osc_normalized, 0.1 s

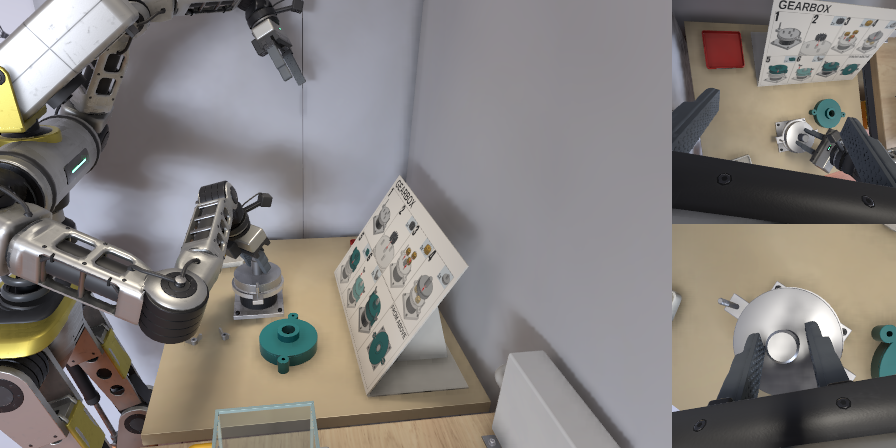R 424 44 104, 32 33 -89, 72 -69 0, 38. L 519 241 475, 45 -36 -81, -32 -92 24, 110. Base. Camera 455 -898 655, 13 89 -43, 99 -14 3

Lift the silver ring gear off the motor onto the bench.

[0.000, -0.001, -0.004, 0.000, 0.000, 0.000, 1.00, 0.000, 0.000, 0.000, 0.000, 0.000, 0.000, -1.00, 0.000, 0.000, 0.000]
